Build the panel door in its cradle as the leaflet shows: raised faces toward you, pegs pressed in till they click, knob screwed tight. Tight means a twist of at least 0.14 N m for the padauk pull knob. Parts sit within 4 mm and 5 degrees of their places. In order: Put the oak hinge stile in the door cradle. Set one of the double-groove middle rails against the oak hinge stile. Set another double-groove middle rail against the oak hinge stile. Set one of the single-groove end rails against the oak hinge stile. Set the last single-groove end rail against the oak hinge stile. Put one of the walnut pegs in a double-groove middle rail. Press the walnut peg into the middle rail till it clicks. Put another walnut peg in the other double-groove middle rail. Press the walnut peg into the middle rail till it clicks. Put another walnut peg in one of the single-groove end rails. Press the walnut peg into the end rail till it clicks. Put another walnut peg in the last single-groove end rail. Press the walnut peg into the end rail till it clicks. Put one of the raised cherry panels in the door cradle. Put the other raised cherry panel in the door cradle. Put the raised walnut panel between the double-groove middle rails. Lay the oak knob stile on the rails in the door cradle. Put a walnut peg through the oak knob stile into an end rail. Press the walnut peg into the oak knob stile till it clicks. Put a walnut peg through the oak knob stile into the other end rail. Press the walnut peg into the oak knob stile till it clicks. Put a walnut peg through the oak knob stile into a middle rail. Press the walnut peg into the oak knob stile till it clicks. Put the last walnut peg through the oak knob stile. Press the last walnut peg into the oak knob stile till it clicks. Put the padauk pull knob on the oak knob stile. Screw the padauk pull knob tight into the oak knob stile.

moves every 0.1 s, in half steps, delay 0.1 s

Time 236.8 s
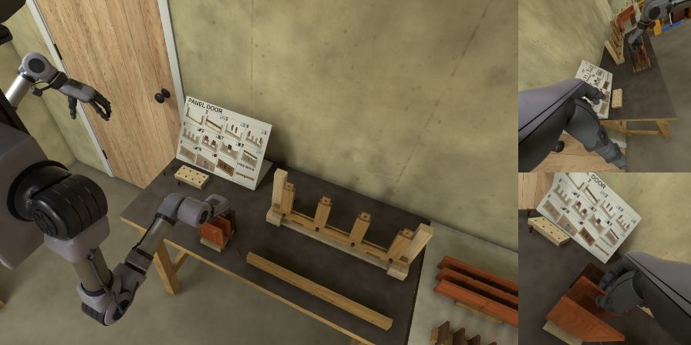C548 R469748423504600509540490591006t515536624i521559625m505556626r489540566l473538560e412714332 L354691488499600500400499494096t515512623i526395624m505394625r484394622l460398603e282687447

Rt500499500i500495500m500499499
Ri500495500
Rt501508498i500497499m500495498
Rt502523492i499492496m500488495r500500498l500500498
Rt504535484i499486493m500483491r500500497
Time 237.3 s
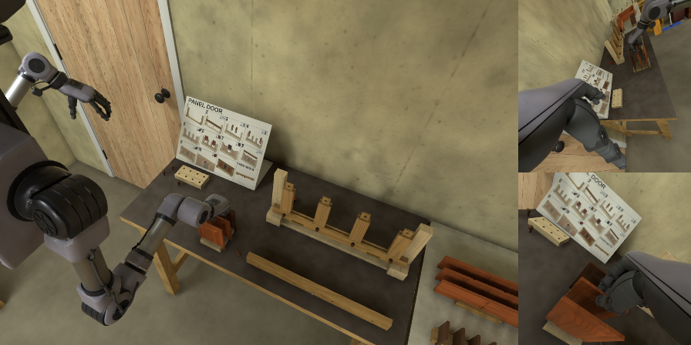C548 R469748423504600509540490591001t515537624i521554625m505553626r489540566l473538560e412714332 L354691488499600500400499494096t515512623i526395624m505394625r484394622l460398603e282687447

Rt505537480i499483491m500481488l500500497
Rm500480488r500500497
R500498500t506535481r500500497l500500498
R500492500l500500498
R500480500r500500497l500500498
